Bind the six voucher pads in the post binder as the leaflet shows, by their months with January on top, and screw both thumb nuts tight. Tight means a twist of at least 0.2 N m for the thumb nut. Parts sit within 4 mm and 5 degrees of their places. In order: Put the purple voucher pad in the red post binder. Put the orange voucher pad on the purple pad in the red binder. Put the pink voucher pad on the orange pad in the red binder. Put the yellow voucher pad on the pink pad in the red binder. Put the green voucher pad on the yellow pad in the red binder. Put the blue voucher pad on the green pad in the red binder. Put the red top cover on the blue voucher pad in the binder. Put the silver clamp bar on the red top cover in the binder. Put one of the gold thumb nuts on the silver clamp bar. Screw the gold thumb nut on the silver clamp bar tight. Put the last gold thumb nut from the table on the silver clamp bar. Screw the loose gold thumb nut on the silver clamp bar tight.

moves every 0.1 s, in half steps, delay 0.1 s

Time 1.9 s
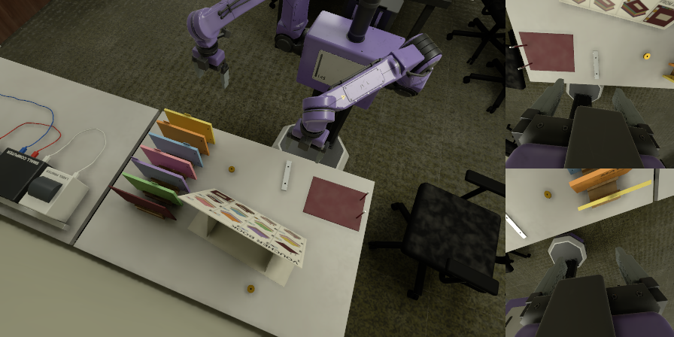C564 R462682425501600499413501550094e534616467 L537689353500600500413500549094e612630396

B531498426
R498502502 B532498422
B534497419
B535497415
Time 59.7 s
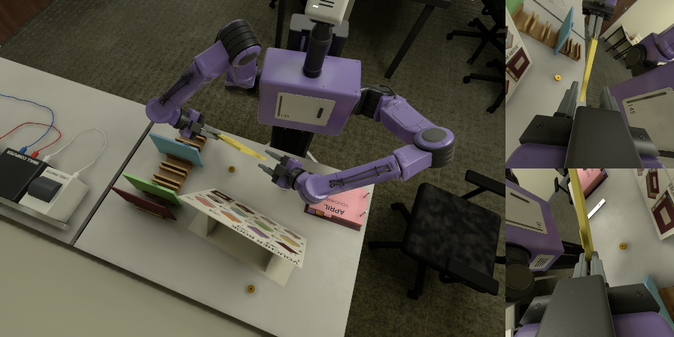C564 R468708381578563500457553427009e490620395 L507701355436538567544447572042e621655338

hold
L494500500498498502500
hold
hold
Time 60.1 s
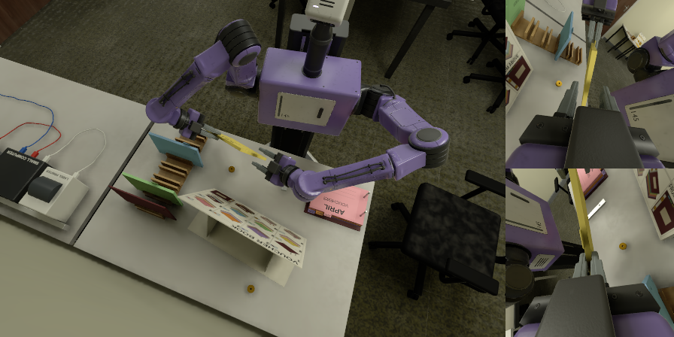C564 R468708381578563500457553427009e490620395 L503701356435538565544449574042e617654338

L500500500500500500500
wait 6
L502502500
hold
hold
L500500500
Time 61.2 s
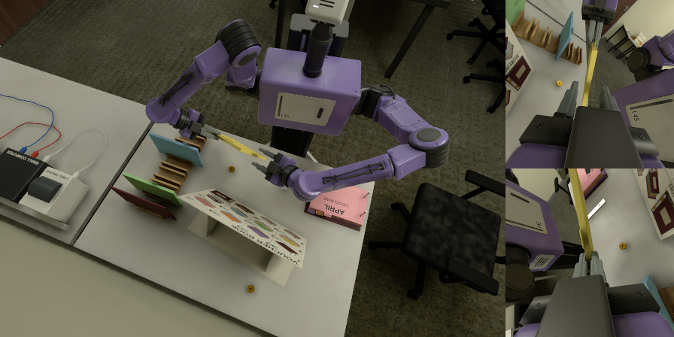C564 R468708381578563500457553427009e490620395 L503701356435538565544449574042e617654338

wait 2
L498502504
L493508508
L485516517
L476522524
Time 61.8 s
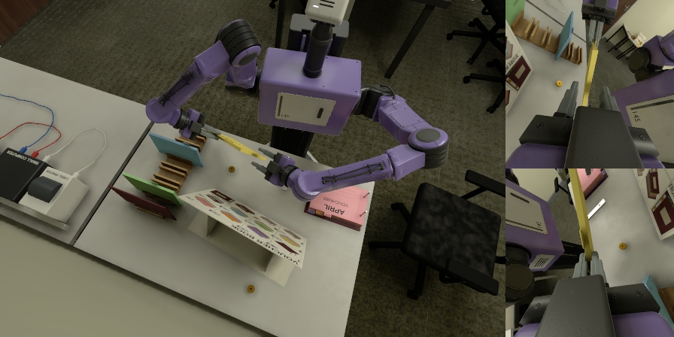C564 R468708381578563500457553427009e490620395 L503702356435538565544449574042e617654338

L470524532
L470524532502500500500
L474518528
L483512519
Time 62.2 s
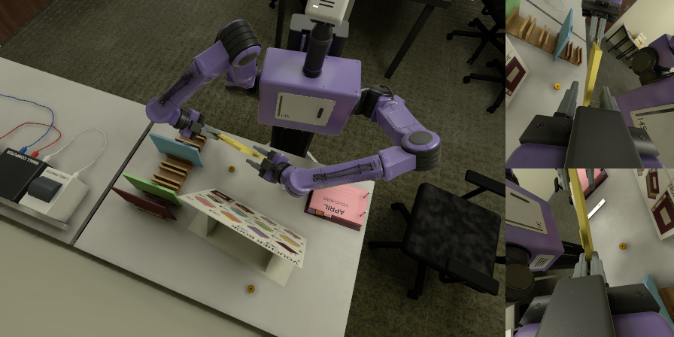C564 R468708381578563500457553427009e490620395 L498706361435538566544449573042e612656337

L489506511
hold
hold
L500500500500500500460
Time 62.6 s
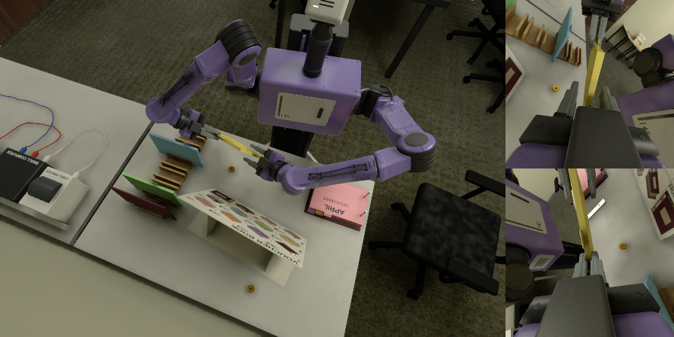C564 R468708381578563500457553427009e490620395 L496707363435538566544448573042e610657336

L500500500500500500460
L500498500500500500466
hold
hold
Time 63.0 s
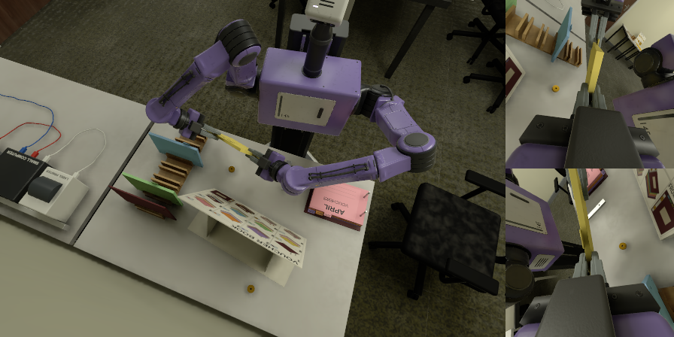C564 R468708381578563499457553427009e490620395 L496707363435538566544448573010e610657336

R502498500498500498500
hold
hold
R502500500500500498533 L500500500
hold
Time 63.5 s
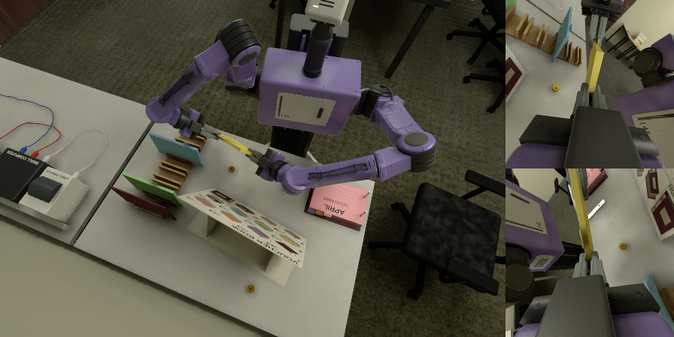C564 R468708381578563499457553427012e490620396 L496707363435538566544448573010e610657336

R500500500
hold
hold
hold
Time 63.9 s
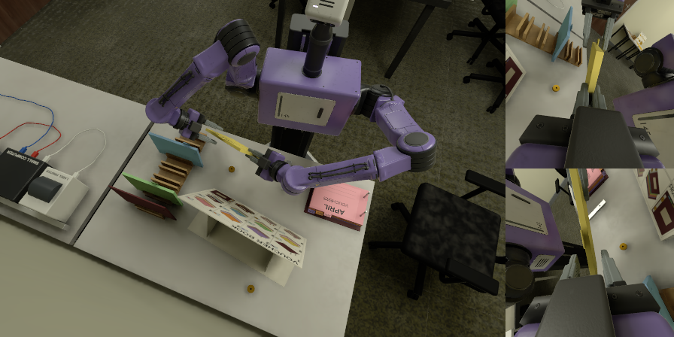C564 R468708381578562499457553427042e489620396 L496707363435538566544448574010e610657336

R498498500
R490490501
R474480500498498502500 L504500500
R444468496495496510500 L516500495504498498500
R415462486493492518500e474498504 L535504489508496497500
R391476462488488527500e465508483 L570506473517492493500
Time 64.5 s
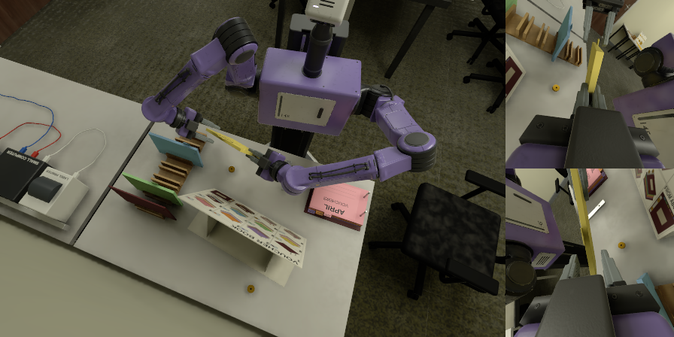C564 R464705380578563499457552426042e487619397 L496707363435538566544448573010e610657336

R378496439486486533500e459522461 L601512461525490490500
R372514420485486537500e452532448 L628516451531486488500
R368522414485486539500e450538446 L640522446535484489500
R366524412483486539500e448542448 L648522447535482487500
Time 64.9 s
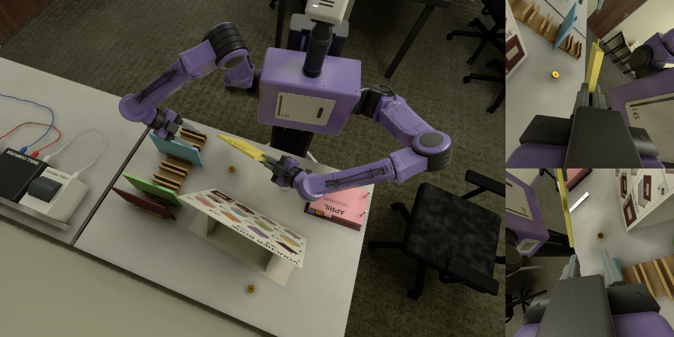C564 R445703372566575499455539420042e481621393 L511709358433535566537438569010e624658337

R366526412483484539500e446544450 L650522449535480487500
R364528412481484541500e445548452 L652522451535480487500
R366530412483484541500e445552454 L650524451535478489500
R372536416483486539500e449556456 L650528451535478489500
